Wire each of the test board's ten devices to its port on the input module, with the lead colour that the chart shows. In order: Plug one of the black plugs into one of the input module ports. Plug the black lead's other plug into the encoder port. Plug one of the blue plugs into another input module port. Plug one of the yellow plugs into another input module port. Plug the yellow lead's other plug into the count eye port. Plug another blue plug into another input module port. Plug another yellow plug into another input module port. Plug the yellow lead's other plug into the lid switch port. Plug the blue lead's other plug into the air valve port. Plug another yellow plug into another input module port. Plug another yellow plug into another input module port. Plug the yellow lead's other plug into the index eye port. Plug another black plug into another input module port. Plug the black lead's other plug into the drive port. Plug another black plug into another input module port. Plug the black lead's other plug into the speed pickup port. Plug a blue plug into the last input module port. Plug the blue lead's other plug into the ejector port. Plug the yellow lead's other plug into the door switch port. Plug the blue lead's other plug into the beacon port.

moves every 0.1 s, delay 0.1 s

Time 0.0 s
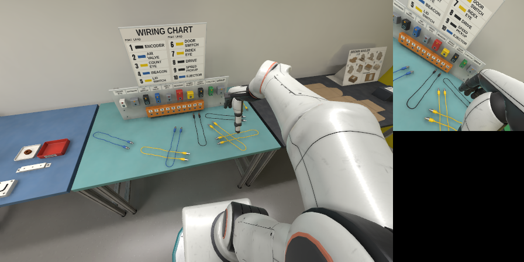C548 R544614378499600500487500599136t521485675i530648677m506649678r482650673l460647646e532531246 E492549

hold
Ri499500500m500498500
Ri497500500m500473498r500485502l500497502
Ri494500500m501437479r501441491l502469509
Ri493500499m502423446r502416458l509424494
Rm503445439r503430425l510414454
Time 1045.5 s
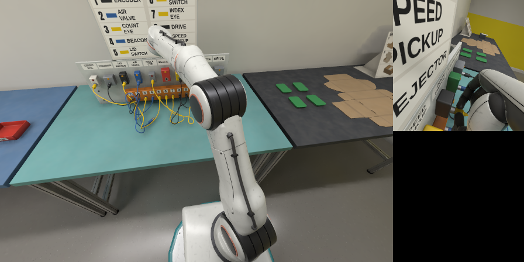C549 R495610435498593537600499509000t522552653i526579656m509564589r486561580l469559572e511553312 E492549

R502500496
R502499496
hold
hold
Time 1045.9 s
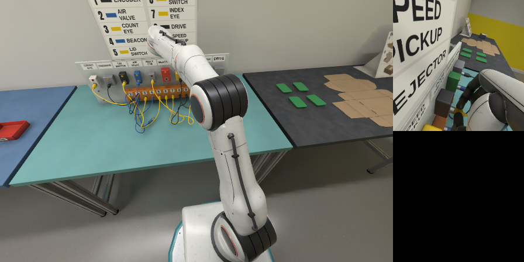C549 R495610434498593536600499509000t523551654i526579656m509564589r486561580l469559572e511552311 E492549

hold
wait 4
R501499499500500500500
hold
hold
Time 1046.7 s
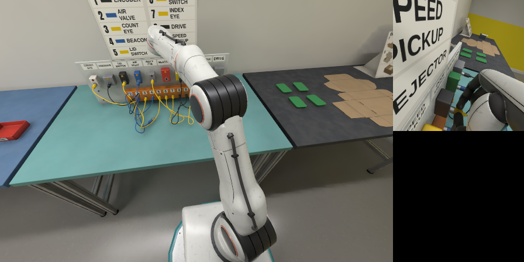C549 R495610434498593536600498509000t522552654i526579656m509564589r486561580l469559572e511553312 E492549

Rt502517492i503484491
R501499499
hold
hold
hold
R501499499
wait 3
Rt502513494i503487493
Rt501505498i501495498
Rt500499500i499500500
Rt500499500i499501500
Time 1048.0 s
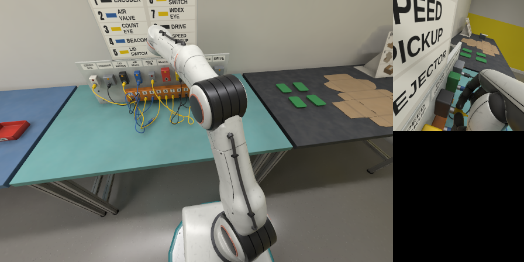C549 R495610435498593536600498509000t522551654i526580657m509564589r486561580l469559572e511553312 E492549

Rt500498500i499502500
Rt500498500i500502500
Rt500495500i499506499m500499502r500499501l500499501
Rt502491500i499510499m500499508r500496504l500499504
Rt502494500m500497510r500497509l500498504
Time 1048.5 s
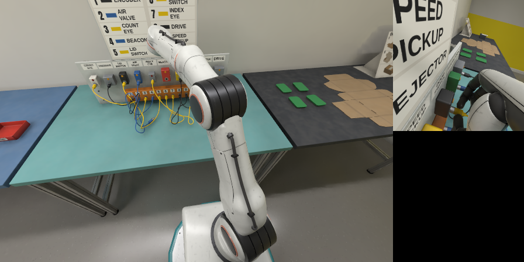C549 R495610435498593536600498509009t522545654i525587656m509563591r486559581l469558574e511553312 E492549

Rt502498500i500504500m500498510r500500507l501498508
Rm500500508r500500504l501499505
Rm500501506r500500503l501500504
Rr500500503l501500502
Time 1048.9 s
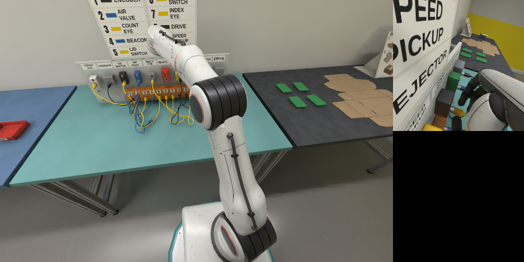C549 R495610435498593536600498509013t524543654i525591656m509562603r486558589l469556581e511553312 E492549

Rm500500502r500500503l500500502
Rr500500503l500500502
Rl500500502
Rr500499502
R501498499l501499501
R502490494
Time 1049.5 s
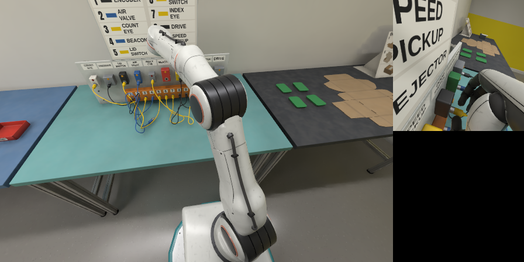C549 R495610435498593536600498509012t524543654i525591656m509561605r486558593l469556584e511553312 E492549

R504482486
R502480474501501501500
R499483463501502502500
R498489457500503502500
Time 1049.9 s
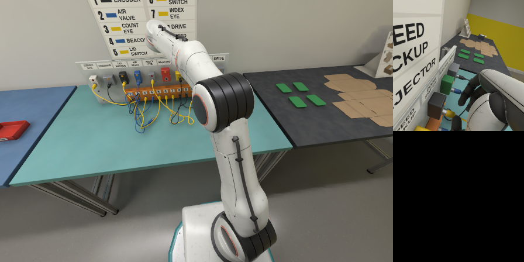C549 R496604428498593537600499509012t524543654i525591656m509561605r486557594l470555585e513549306 E492549

R499494455500503502500
R497498454500504502500
R493499454499505503500
R483502459499508503500
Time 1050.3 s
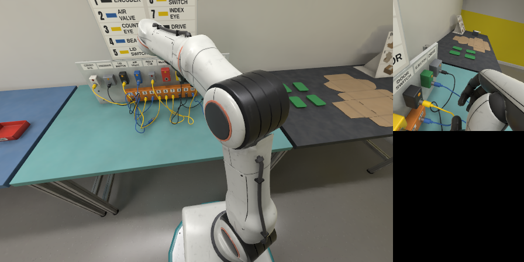C549 R494601407496592539600503503012t524543654i525591656m509561605r486557594l470555585e520540288 E492549

R472504464499511503500
R465508471499513504500
R461510476499514504500
R459511479499514504500
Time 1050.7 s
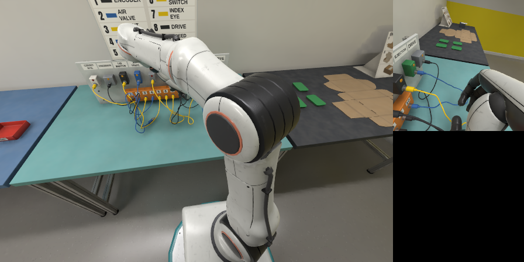C549 R481603392498591540599509486012t524543654i525591656m509562605r486557594l470555585e514541289 E492549

R458511480500514504500
R458513483500514504500
R457514487499514504500
R457517492499514503500
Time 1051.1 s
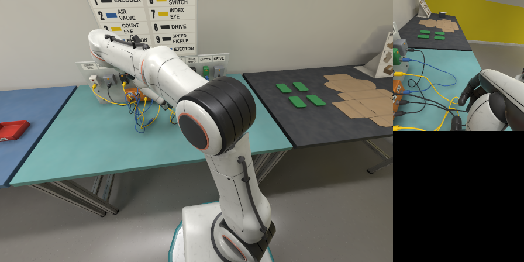C549 R465607385502591541594513468012t524543654i525591656m509561605r486557594l470555585e506545293 E492549

R457519496500514502500
R466517499500511501500
R477512501500507501500
R489506501500503501500
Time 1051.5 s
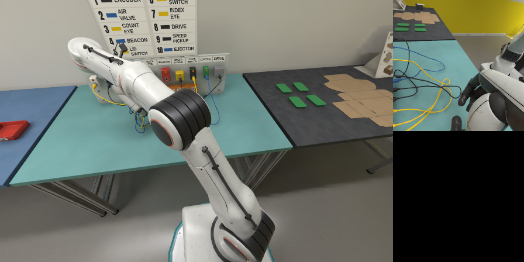C549 R447615382509591540584514448012t524543654i525591656m509562605r486557594l470555585e489559304 E492549

hold
hold
R501498499500500501500
hold
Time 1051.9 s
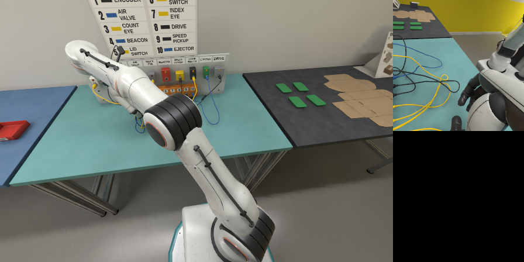C549 R445616382509591540584514447012t524543654i525591656m509561605r486557594l470555585e488560305 E492549

hold
R501499500
hold
R501500499e500495500
R501500499e500490499
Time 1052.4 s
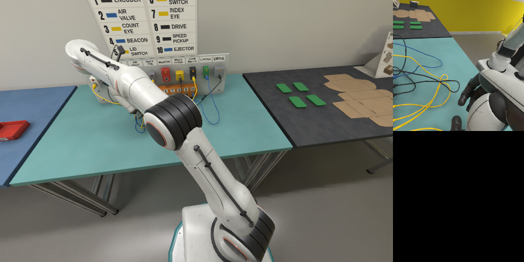C549 R445616382509591539583515447012t524543654i525591656m509561605r486557594l470555585e488561305 E492549

Re500487499
Re500485500
Re500483500
Re500481500
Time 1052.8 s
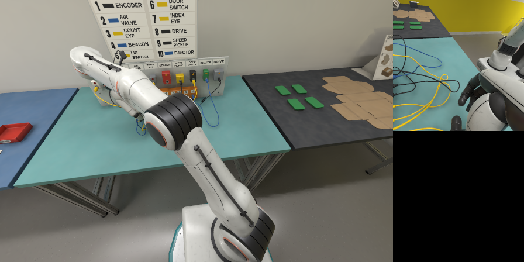C549 R448617382510591539582514445012t524543654i525591656m509562605r486557594l470555585e490553304 E492549

Re500481500
Re500480500
Re500481500
Re499482501
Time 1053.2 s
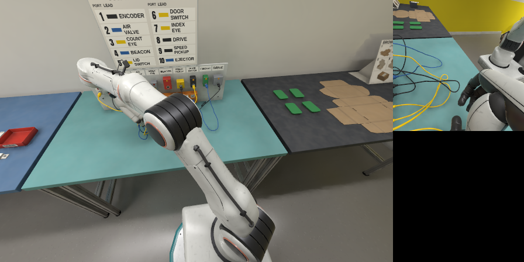C549 R445625382510591539582515445012t524543654i525591656m509562605r486557594l470555585e486553304 E492549

Re499485501
R501498499e500487501
Re500489500
hold
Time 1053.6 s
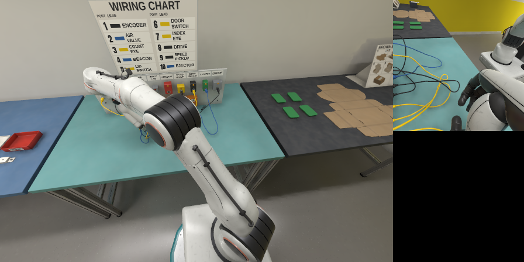C549 R444630384510591539583515446012t524543654i525591656m509562605r486557594l470555585e485553307 E492549

R502498499e500495500
hold
R501498499
hold
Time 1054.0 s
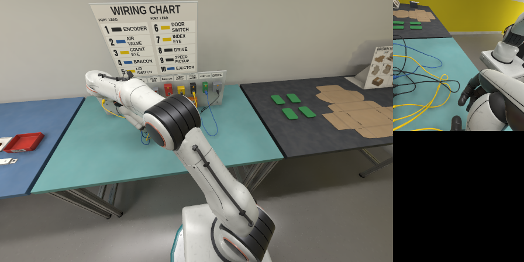C549 R445633383510591539582515445012t524543654i525591656m509561605r486557594l470555585e485554306 E492549

hold
hold
R505502501500498501500t500504500i500496500
R509507503501496502500t500509500i501491500
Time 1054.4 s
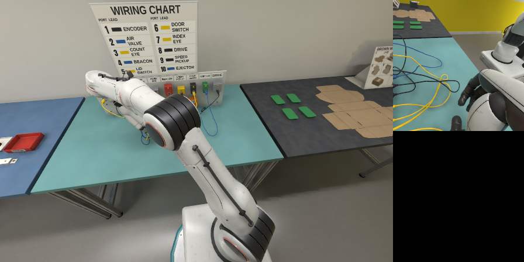C549 R444633383509591539583515446012t524543654i525591656m509561605r486557594l470555585e485554306 E492549

R513512504502495503500t500501500i500499500
R514515504502494504500t501506497i501494497m500500497r500501497l500501497
R513518506501493504500t500500501i500497500m500500501r500501500l500501500
R511519509501494503500t500502501m500500501r500500501l500500501
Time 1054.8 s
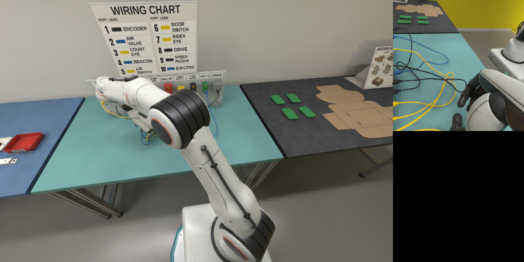C549 R450641386501591542587520454001t525550653i526583655m509561604r486558592l470556583e491549303 E492549

R506518512501495502500t500501502i500498502
R501517513500495501500t500503499i500497499m500501500r500499500l500499500
R498518513500496501500t501510496i502491496m500500496r500500496l500500497
R496517513501497501500t500500499i500499500m499500500r499500500l501500500
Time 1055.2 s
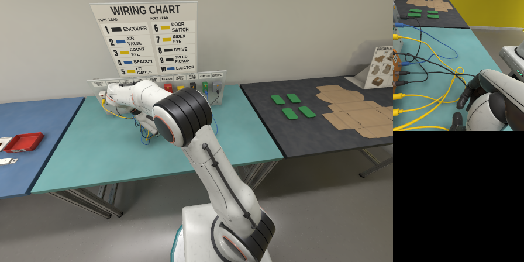C549 R450650392496590543589522461000t525553653i526579655m509562604r486557593l470555584e490551306 E492549

R492514512t500504499i500496499m500500499r500501499l501501499
R486510511500499501500t499496502i499504502m500500503r500500502l500500502
R482507511l500500501
R481505510
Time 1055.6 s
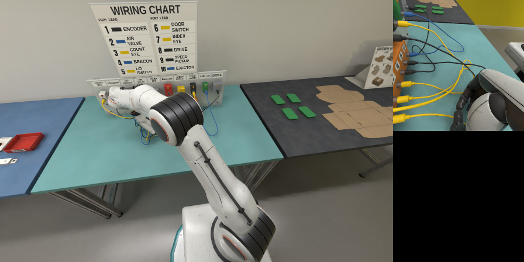C549 R444655398495590542590523462000t524553654i526580656m509561605r486557593l470556584e485558311 E492549

R485503508t500499501
R491501505
R497500503
hold
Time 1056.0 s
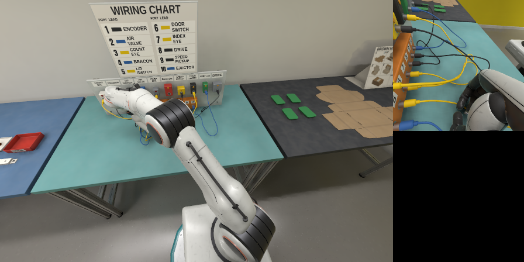C549 R439656401495590542590523462000t524552655i526581656m509561606r486557593l470556585e482563313 E492549

hold
R501498499
hold
hold
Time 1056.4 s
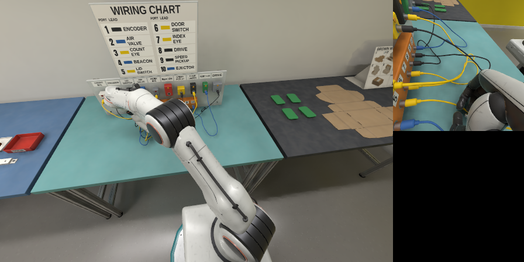C549 R439656401495590543590523462000t524552655i526581656m509562606r486557593l470556585e482562313 E492549

hold
hold
hold
hold
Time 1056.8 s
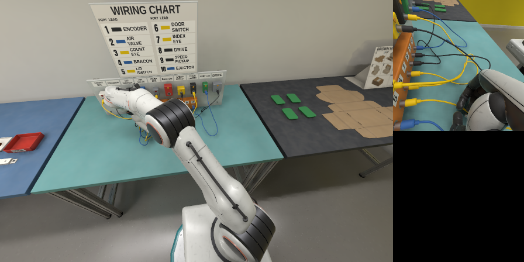C549 R439656401495590543590523462000t524552655i526581656m509562606r486557593l470556585e482562313 E492549

hold
hold
hold
hold
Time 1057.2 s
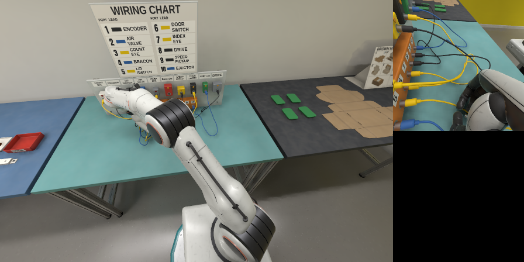C549 R439656401495590543590523462000t524552655i526581656m509562606r486557593l470556585e482562313 E492549

R500500499
R500501499
R499502500
R498502501
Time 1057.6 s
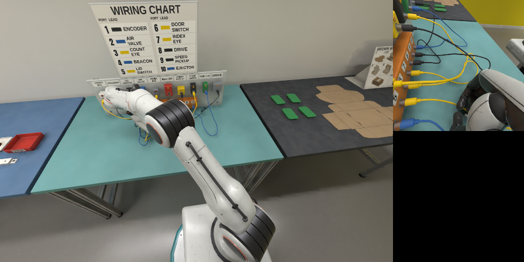C549 R439657401495590543590523462000t524552655i526581656m509562606r486557593l470556585e482563313 E492549

R499503500
R500503500
R501503499
R501504499
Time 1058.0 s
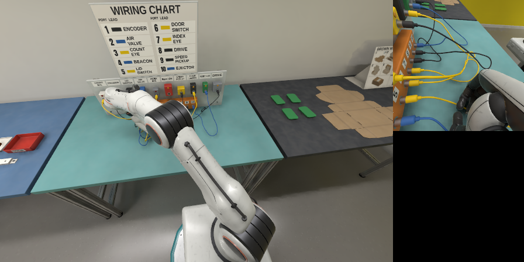C549 R438659401495590543590523462000t524552655i526581656m509562606r486557593l470556585e481564314 E492549

R501504499
R501504499
R501503499i499501501
R501503499
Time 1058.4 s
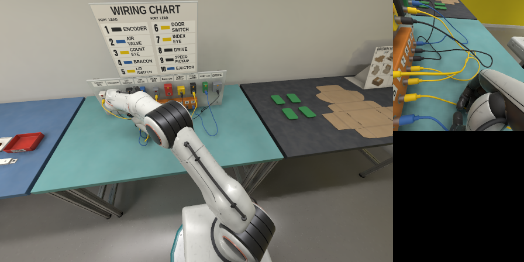C549 R438661401495590543590523462000t524552655i526580656m509562606r486557593l470556585e480565314 E492549

R501499499
hold
hold
hold
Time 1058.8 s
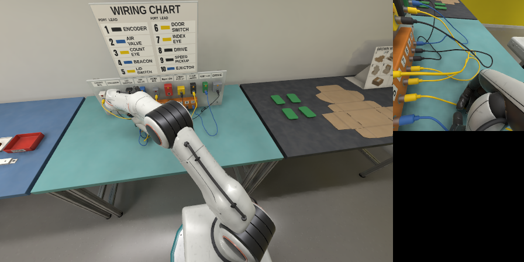C549 R438660401495590543590523462000t524552655i526581656m509561606r486557593l470556585e480565314 E492549

hold
Ri499502502
Rt500504500i500498501
R501499499t500505500i500496501
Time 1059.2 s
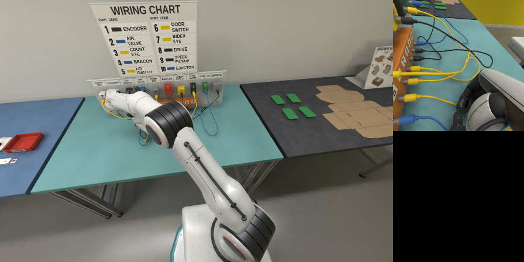C549 R438660401495590543590523462000t524552655i526581657m509561606r486557593l470556585e480565314 E492549

R500498499t500505500i501495500
R499497499t500504500i501495500
R499496500t500504500i501494499
R500496501t500504500i501494499
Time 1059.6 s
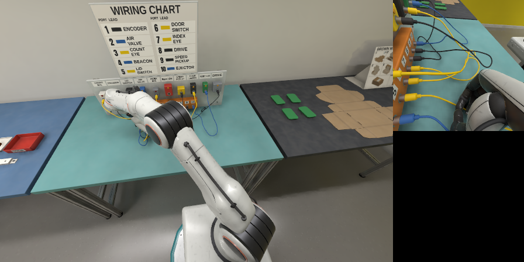C549 R437660401495590543590523462000t524558655i527576658m509561606r486557593l470556585e480565314 E492549

R499497501t500505499
R499499501t500502499i500498499
R499500501t501506496i501493495m500500498r500500499l500500499
R499501500t502512493i502488492m500500496r500500496l501500496
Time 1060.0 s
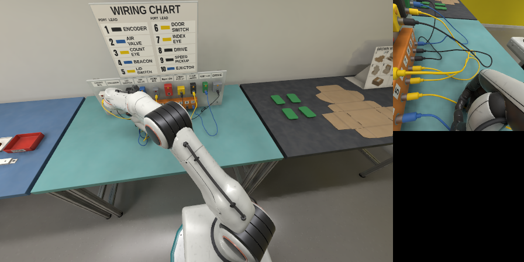C549 R437660402495590543590523462000t524558656i527575658m509561606r486557593l470556585e480566315 E492549

R500502500t503518489i504482488m500499495
R501502500t503519489i504482488m500500495r500500496l501501496
R501502499m500500495r500500496l501501496
R501502499t503518490m500500495r500501496
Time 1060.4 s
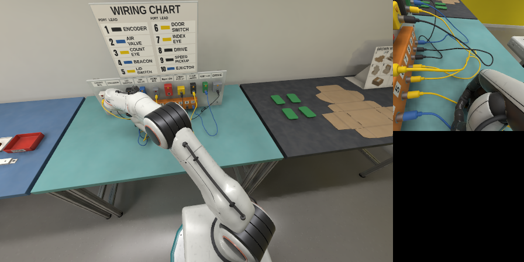C549 R436661402495590543590523462000t524560654i527574657m509561599r486557588l470556579e479566315 E492549

Rm500500496r500501496l500501497
Rm500500496r500501496l500501497
R501500499m500500496r500501496l500501497
Rm500500496r500501496l500501497
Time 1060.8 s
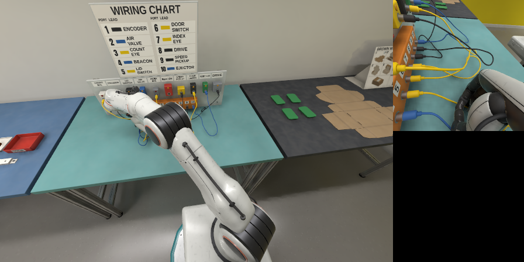C549 R436661402495590543590523462000t524560654i527574657m510561594r486558584l470558576e479567315 E492549

Rm500501497r499501497
Rm500502498r499502498l500501498
Rm500502498l500501499
Rr500502499
Rr500502499
hold
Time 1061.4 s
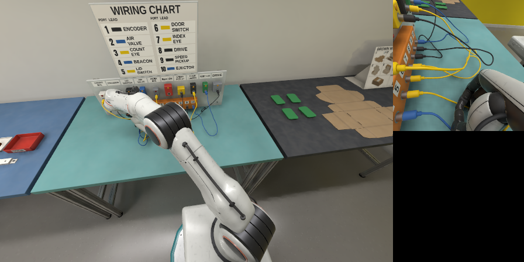C549 R436661402495590543590523462000t524560654i527574657m510564589r486561579l469559572e479567315 E492549

hold
hold
hold
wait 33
R503500497500501499500t503517491i503483490
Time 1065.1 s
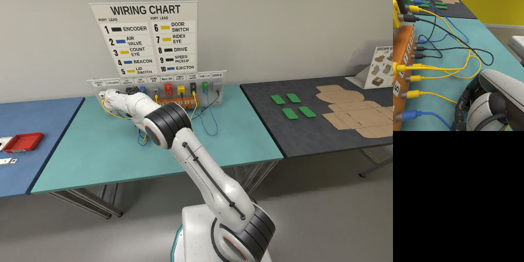C549 R436661402495590543590523462000t524560654i527574657m510564589r486561579l469559572e479567315 E492549

R505499495500502497500t502508495i502492494m500500503r500499502l501499502
R505500494499502496500t501493499i499508498m499498510r500497509l502497507
R505500494498502496500t500483503i498515500m499498515r500498509l502495508
R504500495498502496500t500483502i497518501r500499506l501498509
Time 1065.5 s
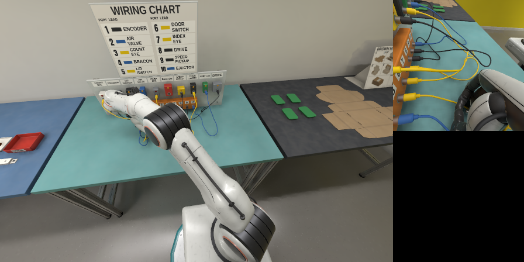C549 R438661401499591542590519460000t524558653i527575656m509563593r486559583l470558575e479568315 E492549

R503499496499503497500i497517502m500500507r500500503
R502500495t500494499i497512501r500500503l500501504
R501501495500502499500t500496499i498509501r500500503
R500500495r500500503l500500501
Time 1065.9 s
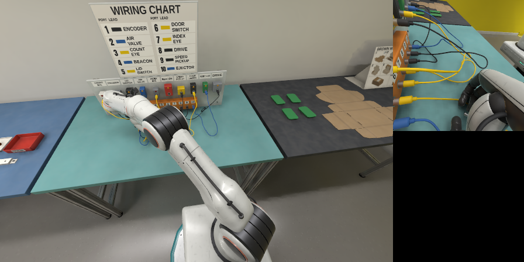C549 R439661399504591540589515457015t524541655i525593655m509561606r486558591l470556584e477570316 E492549

Rr500499502
Ri498505503
Rt500501500i498504503r500499501
hold
R502501497t500502500i498503502
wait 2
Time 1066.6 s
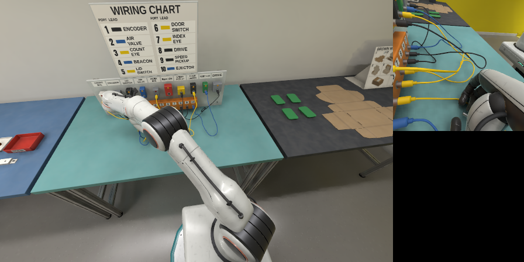C549 R439661399505591540589514457015t525541654i524593656m509561606r486557594l470556585e477570316 E492549

Rt500501500i499503502
hold
Ri498502502
hold
R501501498500501501500
R501501499
R501500500
R501499500
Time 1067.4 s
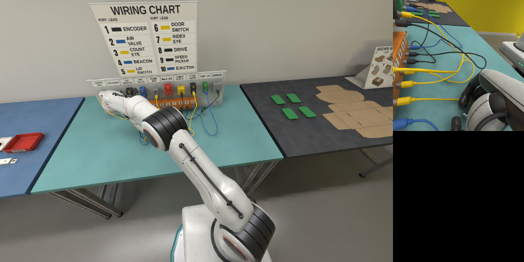C549 R439661399505592540589514456014t525542654i524592657m509561606r486557594l470556585e477571316 E492549

Rt499500501
R502499499i499502501
hold
hold
Ri499501500
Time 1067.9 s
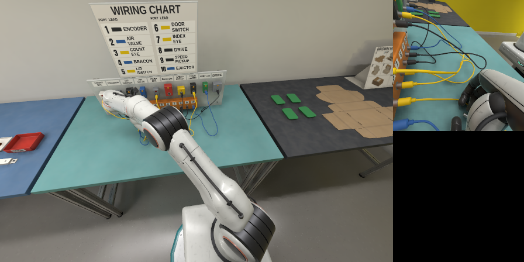C549 R440661399505592540589514456014t524542655i524592657m509561606r486557594l470556585e477570316 E492549

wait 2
Rt501500499i499501500
R500499499
R500498500
R501497499
hold
Ri499500500
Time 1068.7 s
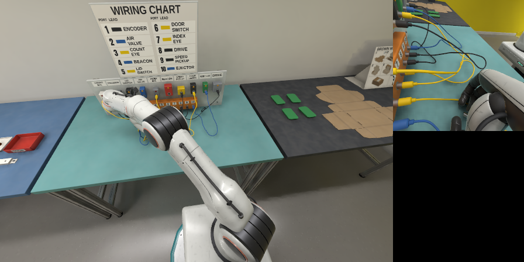C549 R439660399505592540589514456014t525542654i524593657m509561606r486557594l470556585e477570316 E492549

hold
R500499498t500499500
R500498497
R499498495
R499499495i500499499
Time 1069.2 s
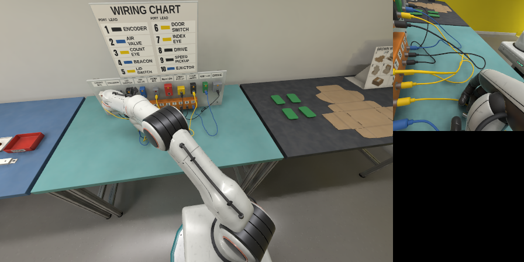C549 R439660398505592540589515456015t525541654i524593657m509561606r486557594l470556585e477570315 E492549

R500500495
R500500496t500500501
R500499496
R500499496
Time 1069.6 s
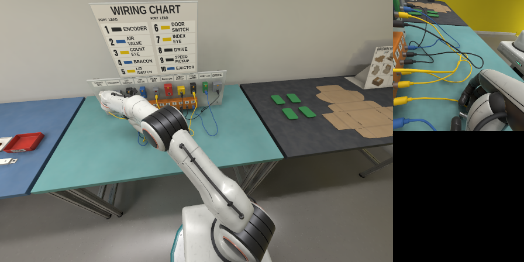C549 R439660397505592540589515456015t525541654i524592656m509561606r486557594l470556585e477569315 E492549

R499499496
R499499497
R499499497
R499499496t499501499
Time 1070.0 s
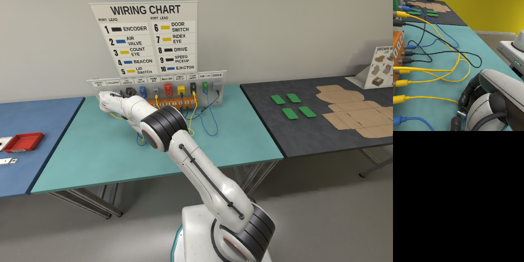C549 R438660396505592540589515456015t525541655i524592656m509561606r486557594l470556585e477569314 E492549

R499499495
R499498495
hold
hold
